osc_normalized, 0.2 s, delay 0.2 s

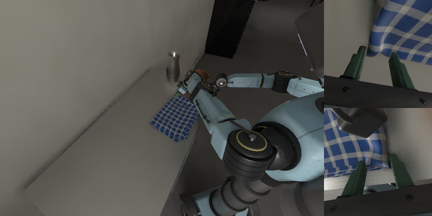R 522 21 33, 11 40 -91, 67 -70 -23, 41. L 653 154 34, 32 40 -86, -72 69 5, 40. Camera -74 482 743, 65 -20 -73, -30 -96 -1

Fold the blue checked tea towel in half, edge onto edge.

[-0.018, -0.025, 0.062, 0.000, 0.040, -0.087, 0.26, -0.032, 0.014, 0.059, -0.011, 0.034, -0.046, 0.27]
